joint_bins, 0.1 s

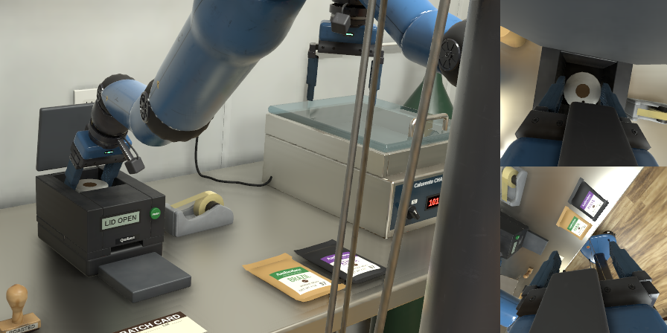R joints -32 62 52 0 -115 32, 626 124 348, 0 0 -100, 0 -100 0, 94. L joints 29 45 42 -10 -58 19, 680 583 125, 35 35 -87, 71 -71 0, 68. Torso joints 845. Camera -661 171 620, 95 7 -31, 10 -99 7

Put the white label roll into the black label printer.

128 128 128 128 128 128 255 128 128 127 129 128 128 226 128
